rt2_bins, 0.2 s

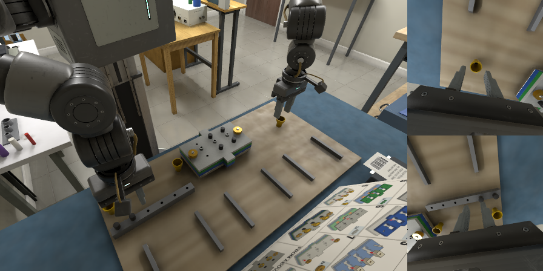R 510 -261 89, 0 1 -100, -15 -99 -1, 25. L 549 291 72, 0 0 -100, -13 -99 0, 42. Camera 799 -312 554, -52 48 -71, 68 73 -1

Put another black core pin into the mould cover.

0 128 120 123 128 128 128 197 128 128 128 128 128 128 157
